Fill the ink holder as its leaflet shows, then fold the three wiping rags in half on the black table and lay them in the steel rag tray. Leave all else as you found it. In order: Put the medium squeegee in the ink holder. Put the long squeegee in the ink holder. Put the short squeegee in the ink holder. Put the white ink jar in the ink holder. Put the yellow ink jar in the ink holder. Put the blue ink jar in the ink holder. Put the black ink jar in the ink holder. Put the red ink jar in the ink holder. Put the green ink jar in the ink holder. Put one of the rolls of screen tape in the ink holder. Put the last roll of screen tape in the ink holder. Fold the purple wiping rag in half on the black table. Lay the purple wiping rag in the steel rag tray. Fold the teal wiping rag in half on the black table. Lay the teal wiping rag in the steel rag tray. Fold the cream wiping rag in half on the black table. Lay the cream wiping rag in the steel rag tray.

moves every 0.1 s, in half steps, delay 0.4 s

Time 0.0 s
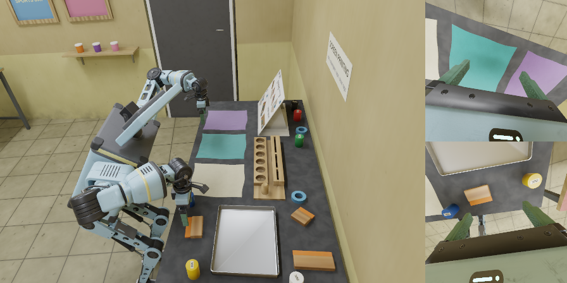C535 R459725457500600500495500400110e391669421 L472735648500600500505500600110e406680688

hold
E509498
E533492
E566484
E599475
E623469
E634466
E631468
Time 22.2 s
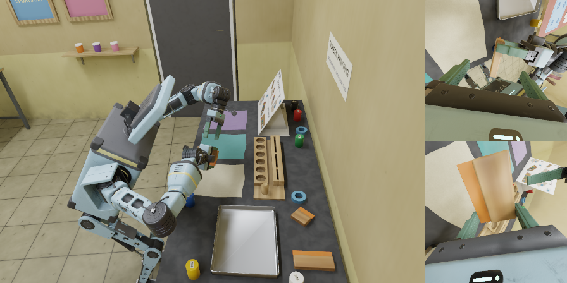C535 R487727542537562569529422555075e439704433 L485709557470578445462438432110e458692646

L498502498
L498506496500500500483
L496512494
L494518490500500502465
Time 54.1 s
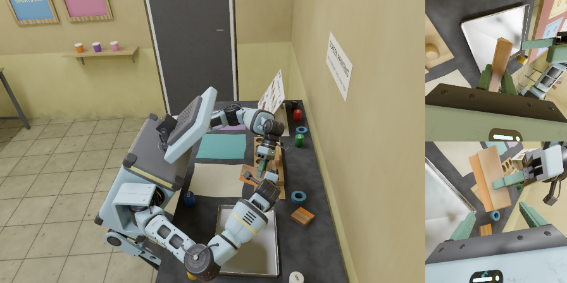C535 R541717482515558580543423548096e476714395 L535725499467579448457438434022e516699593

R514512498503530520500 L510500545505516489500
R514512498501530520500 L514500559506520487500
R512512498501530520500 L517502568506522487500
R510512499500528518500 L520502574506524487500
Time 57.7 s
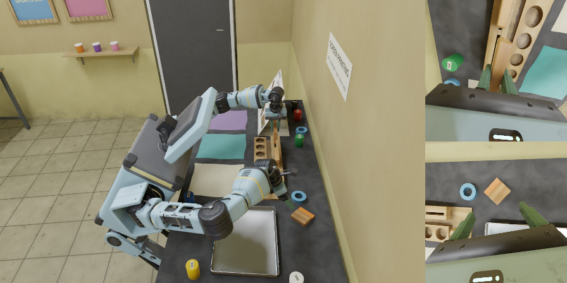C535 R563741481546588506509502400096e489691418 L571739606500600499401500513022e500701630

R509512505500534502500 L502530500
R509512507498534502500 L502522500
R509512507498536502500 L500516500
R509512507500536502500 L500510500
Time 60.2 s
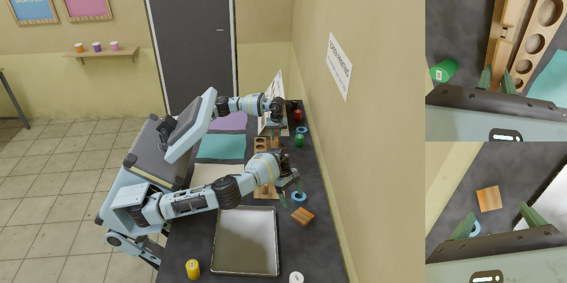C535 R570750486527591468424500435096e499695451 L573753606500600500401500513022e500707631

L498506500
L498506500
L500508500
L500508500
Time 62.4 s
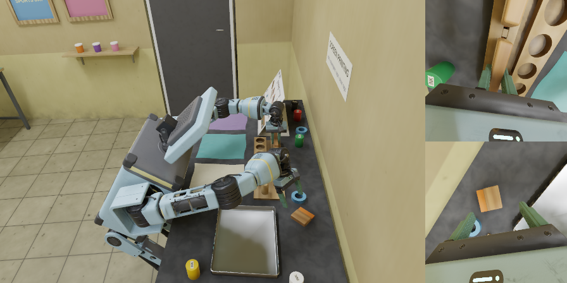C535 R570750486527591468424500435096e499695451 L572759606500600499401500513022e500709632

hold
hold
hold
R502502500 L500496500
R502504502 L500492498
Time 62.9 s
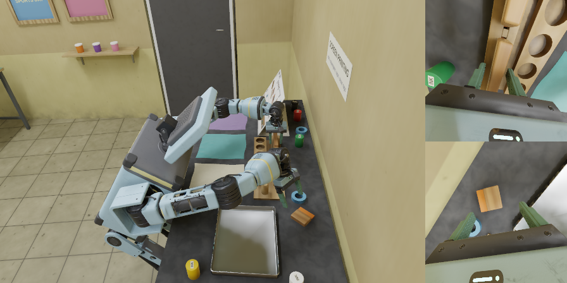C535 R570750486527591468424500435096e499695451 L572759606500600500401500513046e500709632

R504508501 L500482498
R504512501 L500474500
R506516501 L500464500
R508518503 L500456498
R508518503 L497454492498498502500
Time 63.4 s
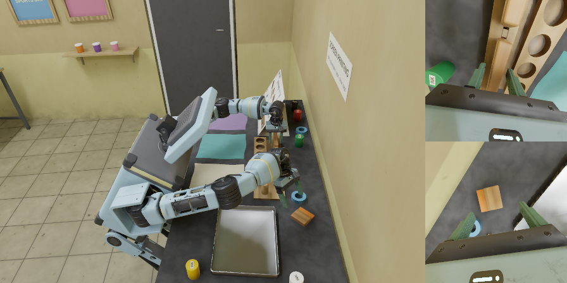C535 R570750486527591468424500435096e499696452 L572758606500600500401500513046e500709632

R508520501 L494456487497494504500
R508520501 L489458475497488506500
R508520501 L483462464497484510504
R508520503 L479466452496480513500
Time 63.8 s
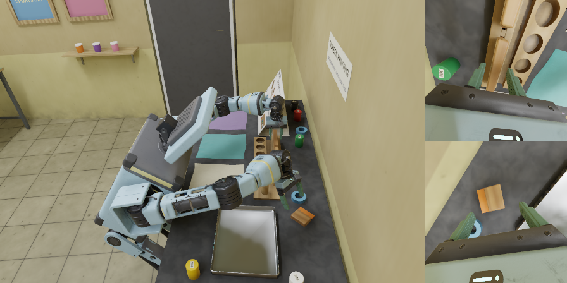C535 R572754487527591468424500435096e499698453 L572749605500600500401500513046e500706631

R510520503 L476468445494476515497
R510518501 L474468441492474515500
R506518501 L474466441492474515500e507480481
R504514501 L474466441492474515500e506474481
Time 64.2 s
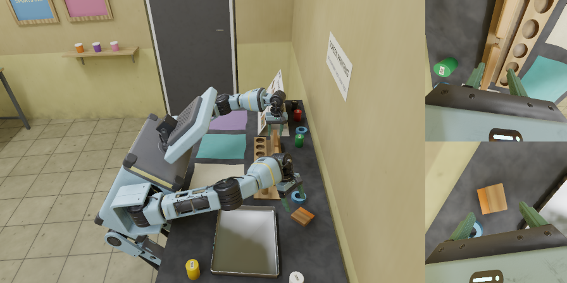C535 R574758487527591468424500435096e500701455 L570741600495600497400495505050e502702628

R504512499 L474468439492474515500e504470481
R504512499 L474470439492474517500e507476479
R502512500 L474466439492474517504e506482481
R500514500 L474466439492474515500
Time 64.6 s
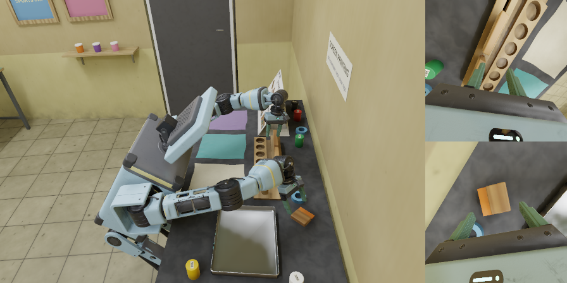C535 R575762488527591468424500435096e500704457 L564734588485598490402484486047e504699624

R502512500 L474466439492474515497
R502510500 L474468439492474515500
R502512502 L474468439492474515500
R502512502 L474466441492474517500
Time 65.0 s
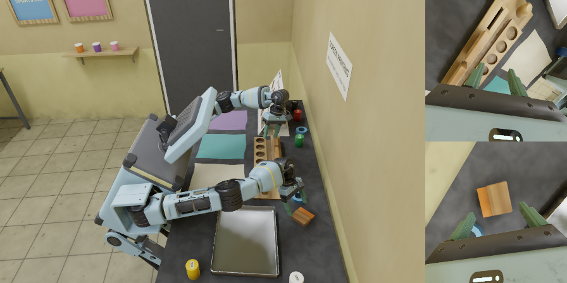C535 R576765487527591468424500435096e501706458 L558727574476595481410471468051e505694619

R504514501 L474464441492474517500
R504514499 L476464439492474515500
R502512500 L476464441492474515505
R502512498 L476466445492476515500
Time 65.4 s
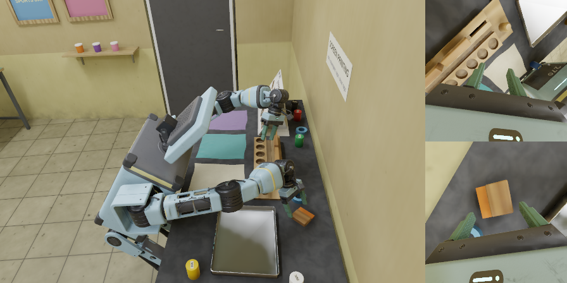C535 R577768488527591468424500435096e501708459 L552719559469590469424457451048e506692616

R502512500 L479468446494476515497e497484492
R502510500 L482474454496480513500
R502508500 L485478462495484509500
R502506500 L488486473495488507500
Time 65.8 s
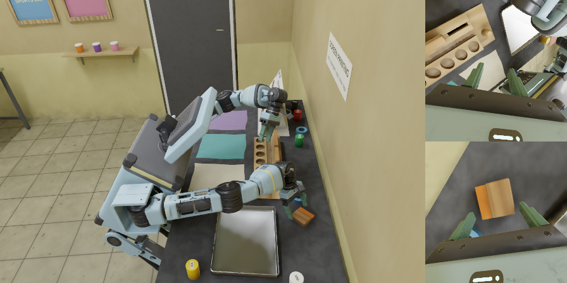C535 R577771488527591468424500435096e501710460 L546711546466584457441446441053e507690614

L494492485497492504500
L497496494
hold
hold
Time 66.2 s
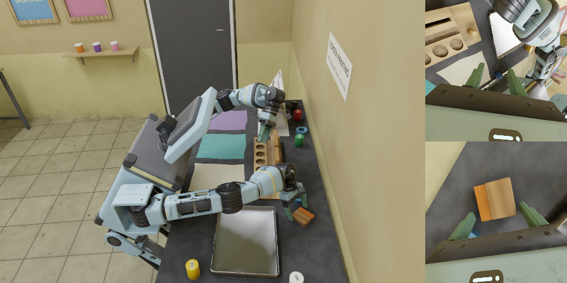C535 R578773487527591468424500435096e501712460 L543705537466580450453440435050e507687612

R500500500 L500500500
hold
R500502500
R500502500500500500460
R500502500500500500460
R500500500500500500460
R500500500500500500460
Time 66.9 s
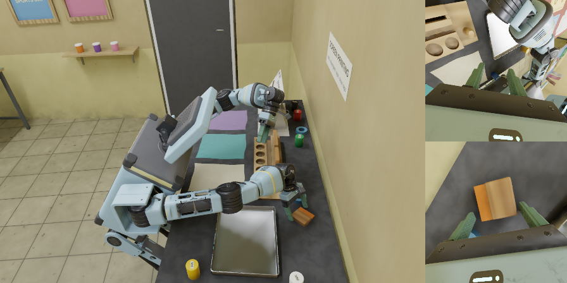C535 R578773488527591468424500435096e501712460 L542704535466578448457438435050e506687612

R500500500500500500490
R500500500500500500490
R500500500500500500490
hold
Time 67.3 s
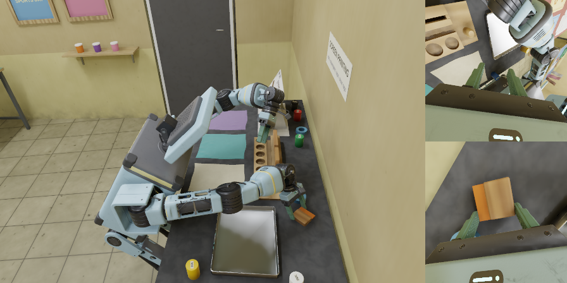C535 R578773487527591468424500435076e501712460 L542704535466578448457438435050e506687612

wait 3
R498494500
R496488501
R496478501
R492468501e499474492
R490456499e496464486
R488448500500498500500
R488448500
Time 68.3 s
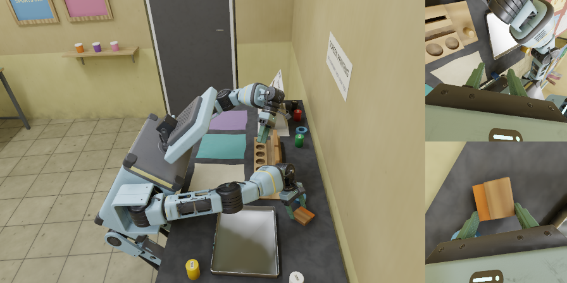C535 R577772488527591468424500435075e501711460 L542704535466578448457438435050e506687612

R488450500500496500500
R488458502500488500500
R488466502500484498500
R490476499500478498500
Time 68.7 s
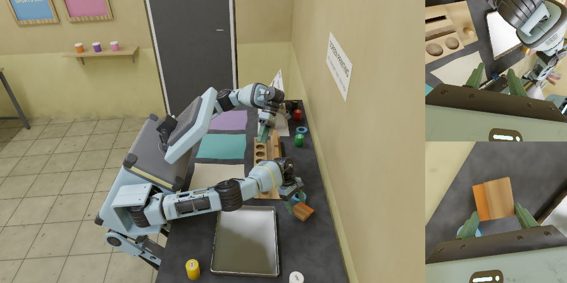C535 R575763488528591468425500434075e501704457 L542704535466578448457438435050e506687612

R492482499500472498500
R492488499500468498500e493480463
R492488499500466498500
R492488499500466500500
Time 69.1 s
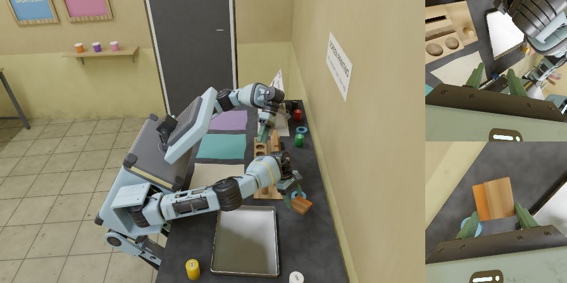C535 R573754488531590470430500429075e499698452 L542704535466578448457438435050e506687612

R492490501500468500500
R492490501500468498500
R490490499500466498500
R490488499502466498500
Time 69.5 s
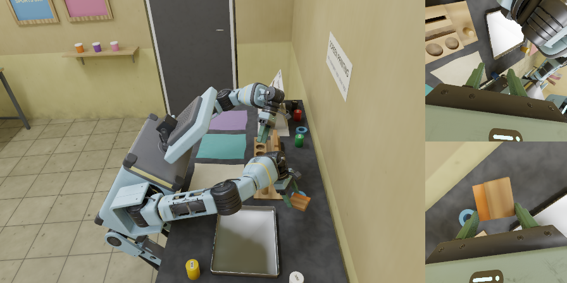C535 R571750488539590478449501414075e498694443 L542704535466578448457438435050e506687612

R492488499502468498500e487494463
R492490501500468498500e488494469
R492490501500466498500e490498471
R490490501500466498500
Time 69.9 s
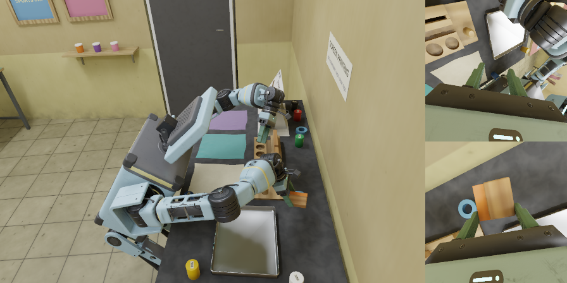C535 R569748488544589489473501404075e496694435 L542704535466578448457438435050e506687612

R490488501500466498500
R490490501500468498500
R490490499500468498500
R490490501500466498500
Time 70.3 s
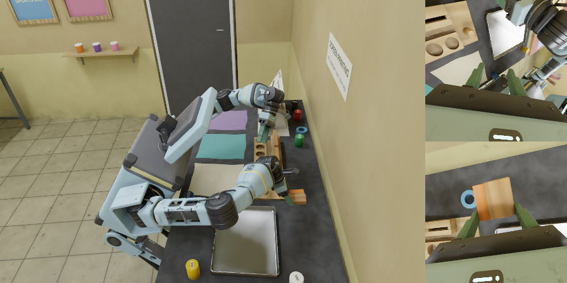C535 R567746488546589499495502400075e493693427 L542704535466578448457438435050e506687612

R490488501502466498500
R488488500502466498500e489500477
R488490500500466498500e491504481
R488488500500468498500e494510483
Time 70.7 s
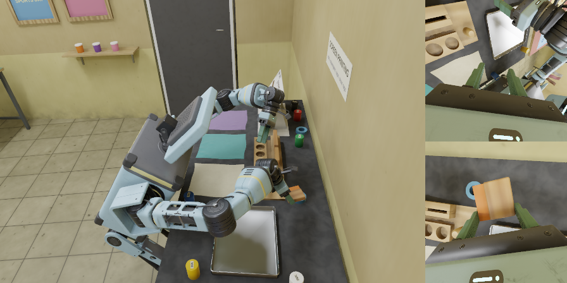C535 R565744488546588513524501403075e491694421 L542704535466578448457438435050e506687612

R488488502500468498500e494510485
R488490502499468496500e494510485
R488490502499468494500e494506487
R490490501501468492500
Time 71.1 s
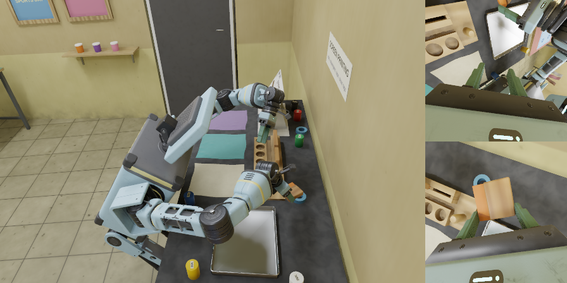C535 R562741488543587525548501413075e489695416 L542704535466578448457438435050e506687612

R490490503501470490500
R489492508500470488500
R487492510500470484500
R489490510502472482500
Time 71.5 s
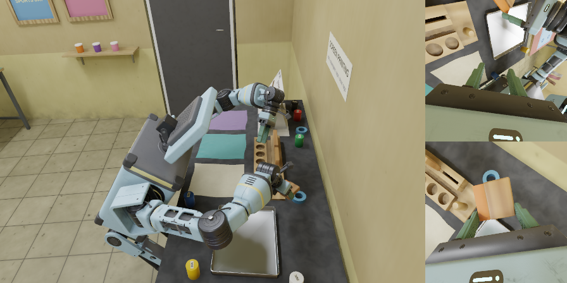C535 R560739489538586534569499427075e487697412 L542704535466578448457438435050e506687612

R489492510502472482500
R489492510502472482500
R487492510500472482500
R487492510500472482500e492508487
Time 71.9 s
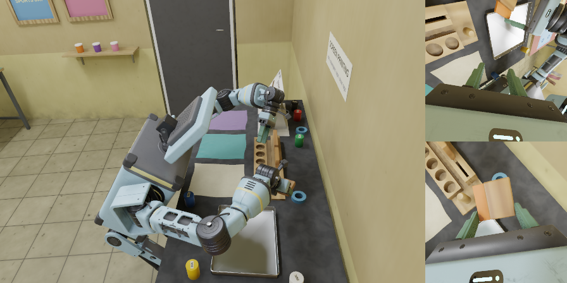C535 R557737490537582543583491445075e486700409 L542704535466578448457438435050e506687612

R487490510502472482500e490508485
R489492508502472482500
R489492508502472482500 L502500498
R487492510502472482500 L501502494
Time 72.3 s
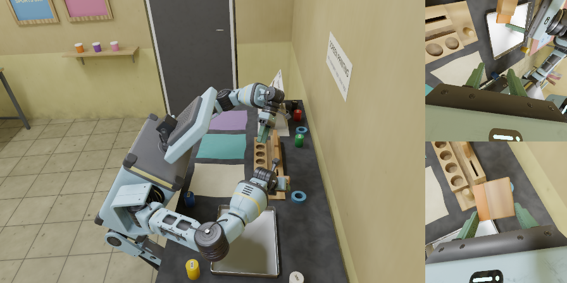C535 R555735492538577552591479464075e484703406 L542704535466578448457438435050e506687612

R487492510502472482500 L499502492
R487492510502472482500 L498502488
R487490508502472482500 L498504484
R487492508500474482500 L500504482
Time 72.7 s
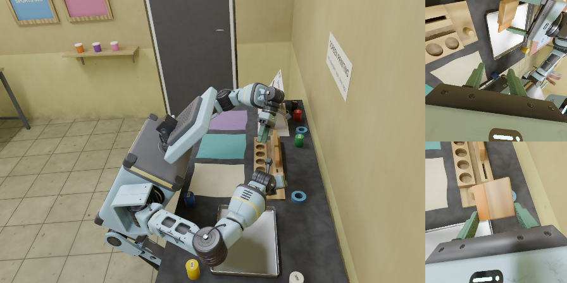C535 R552733494536571560593466484075e482706403 L542704535466578448457438435050e506687612

R487492508500474482500 L499504480
R485494508502472484500e497512496 L497504480
R487494508502472482500 L498502482
R487494510502472482500 L500502482
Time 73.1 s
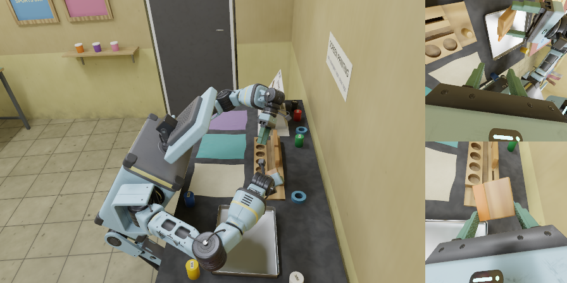C535 R549731496533566567589455502075e482710402 L542705533466578448457438435050e507687611

R485492510502472482500 L499502480
R485490510502472482500 L499504480
R485490510500472482500 L498504482
R485492508500472482500 L498504482
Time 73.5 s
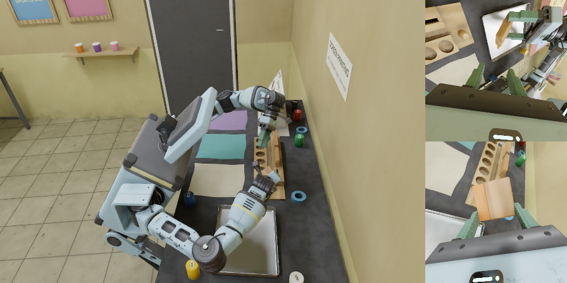C535 R546730498526561575578441521075e481713401 L541706528466578448457438435050e508687608

R485492508502472482500 L499504480
R487494508502472484500e505508507 L499504480
R485496506500474484500 L498502482
R487494506500478486500 L498502486
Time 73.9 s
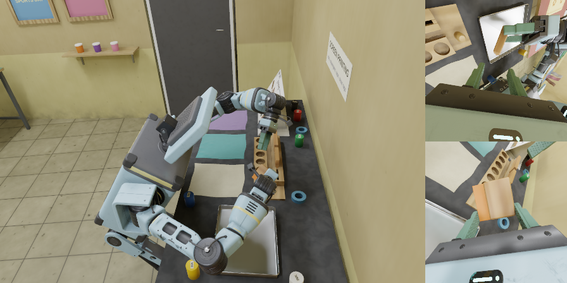C535 R543728500518558579563431537075e482717402 L541706524466578448457438435050e509687606

R491496505500482488500 L500502488
R495496505501488492500 L501502492
R496498503501492496500 L499502496
L498500498
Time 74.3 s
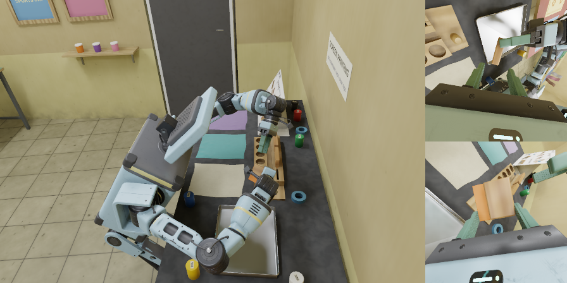C535 R539726502508556582544424548075e484719404 L541707519466578448457438435050e510687603

R498500500
hold
hold
L498504498
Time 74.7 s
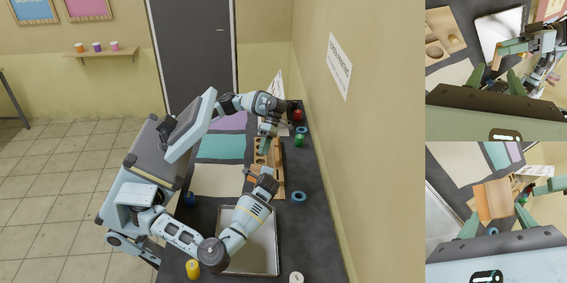C535 R538726503503555583533421551075e485720405 L541708517466578448457438435050e510687602

L496508497
L493514493502498500500
L490518489
L486522486
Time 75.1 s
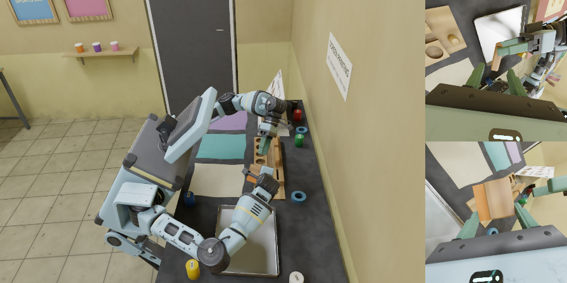C535 R538726503503555583533421551075e485721405 L540707517466578448457438435050e510687602

L484526484
L481528482
L483530482500500500503e502504500
L485530482
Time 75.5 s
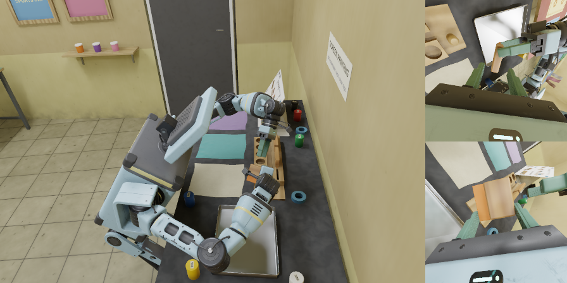C535 R538726503503555583533421551075e485721405 L539710516467579448457439434050e511688602

L488526484502500500494
L490524485
L492522485500498500495
L492518487
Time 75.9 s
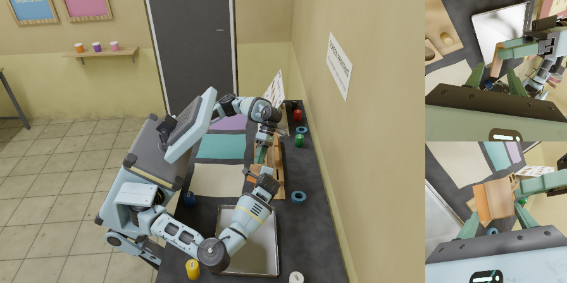C535 R538726503503555583533421551075e485721405 L535717512467579449457439434053e511690603

L495514491
L497510492
L497506496
L498504498
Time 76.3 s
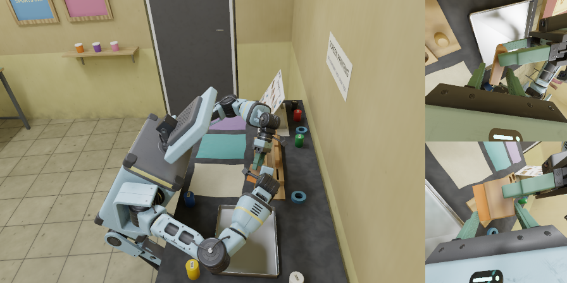C535 R538726503503555583533421551075e485721405 L533722508467579449458439433046e512691602

hold
hold
hold
L500500500500500500460
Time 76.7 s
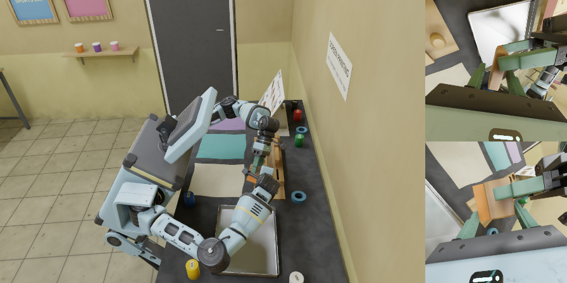C535 R538726503503555583533421551075e485721405 L532724507467579449458439433046e512692601

L500500500500500500460
L500500500500500500460
hold
hold
hold
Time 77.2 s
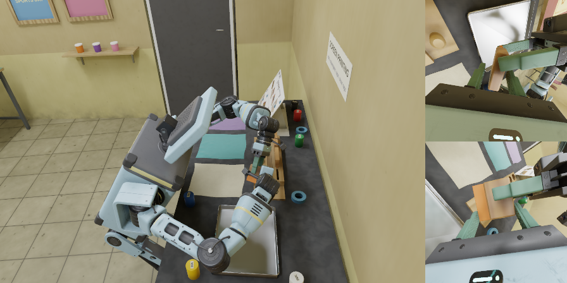C535 R538726503503555583533421551075e485721405 L532725507467579449458439433041e512692601

hold
hold
R500498500500500500521
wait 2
L500498500
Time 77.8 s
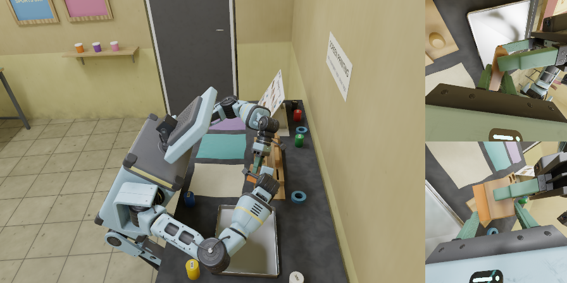C535 R538726503503555583533421551075e485721405 L532725507467579449458439433021e512692601

hold
hold
hold
R499500496
R501496492
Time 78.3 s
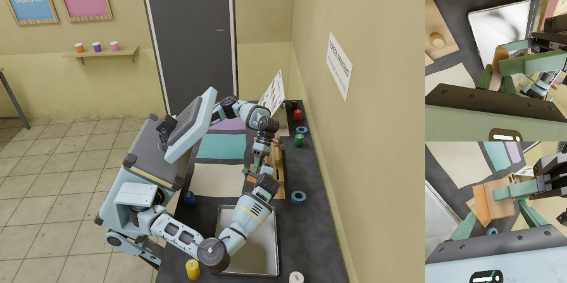C535 R538726503503555583533421551096e485720405 L532725507467579449458439433021e512692601

R500490486
R499486480
R498482472
R497478466
R497476464e488484484
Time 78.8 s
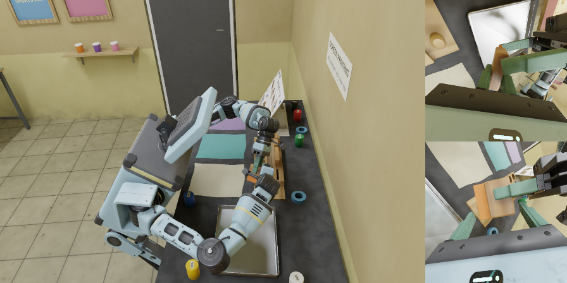C535 R538725502503555583533421551096e484720405 L532725507467579449458439433021e512692601

R499478466498500500500
R501482464496504503500
R505490461497508504503
R507500459495512507500 L502500502500502500500
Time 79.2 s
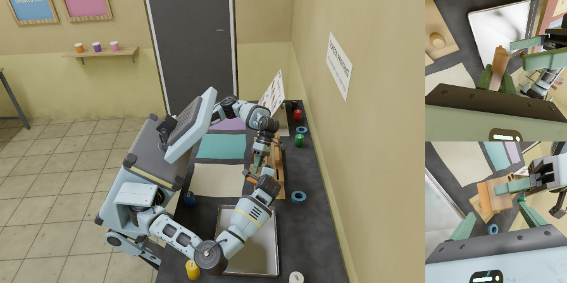C535 R537721495503555583533421551096e482719402 L532725507467579449458439433021e512692601

R509506458493516507497 L503502504500504498500
R511512460491518509500 L505504507501508496500
R511518458489520512497 L510504513503514494500
R511518458489520512500e481484482 L515506518505518489500
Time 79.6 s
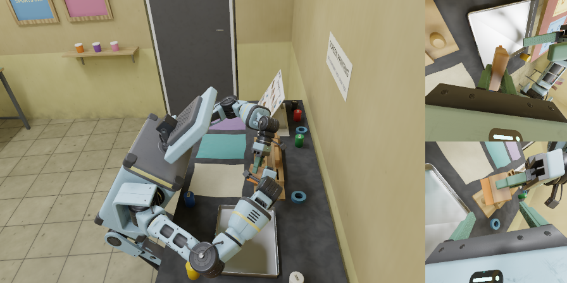C535 R538718487505557582537423552099e479717399 L532725507467579449458439433021e512692601

R511516458489520512500 L517506524506522487500
R511516458489522512500 L518506528508524487500
R512518458489522512500 L520508528508524485500
R512516458489522512500 L522510527506526485500
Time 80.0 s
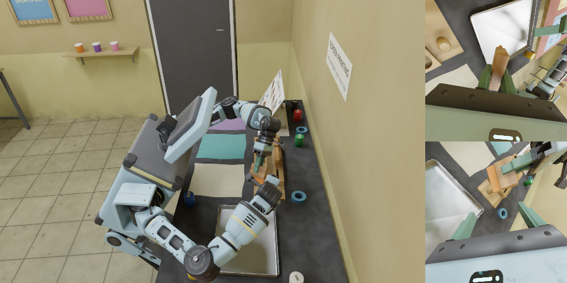C535 R540721477512564576550430551092e476715395 L534726509466581453450442436021e513693601

R512516456489522512497 L522510529506526485500
R511516458489520512507 L522510529508526485500
R509518458489520512506 L524508529508526485500
R509518458489522512500e491486493 L526510529506526485500
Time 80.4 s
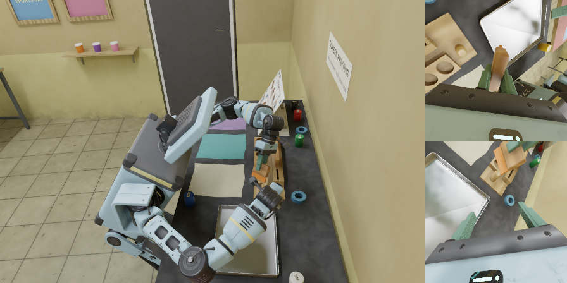C535 R543724468518570569564439546092e472713392 L538727515468587463433452444021e513692599

R511518458489522512500 L526510529506526485500e497490496
R511516458489520512500 L524508529508526485500e497490496
R510514456487520512500 L524506529508526485500
R508516457487522512500 L524510529506526485500
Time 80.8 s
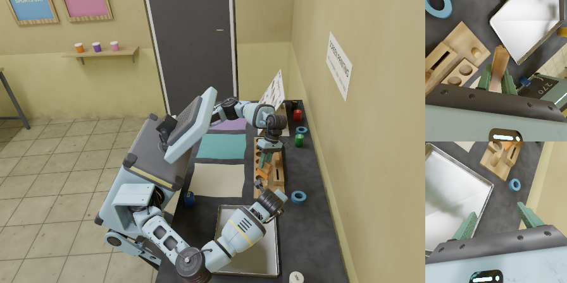C535 R544728460521577561575447540088e470711390 L542729520471592473419461455021e513692597

R509516458489522512497 L526510527506526485500
R509516458489522512507 L524508527508526485500
R509518458489522512500 L522506527508526485500
R508516457489520512500 L522506527506526483500
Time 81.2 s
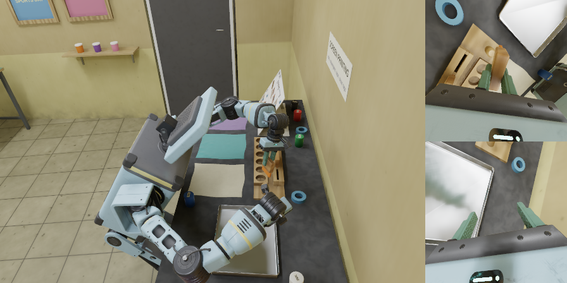C535 R547732449523584549586459530088e469708389 L549731528478596484407475473021e513691596

R508516457489520512500 L524508527506526485500
R510516456489522512500 L524510527506524487500
R508516457489522512496e504488503 L524514525506520487500
R509516458489520512500 L522518525505516489500
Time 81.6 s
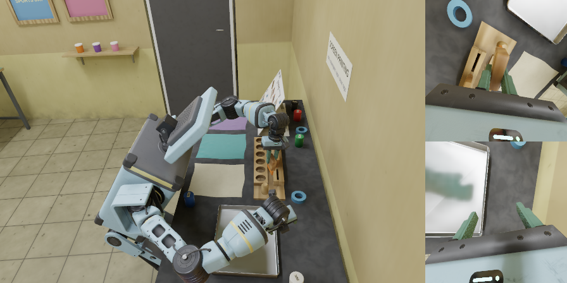C535 R549736440523589538593469517085e468707389 L554733534487599493401487492021e513691597

R509516458487520512500 L522522527503512494500
R508516457487522512500 L519528524501508496500
R506516455489522512500 L517532520
R506516457489522512500 L512534517
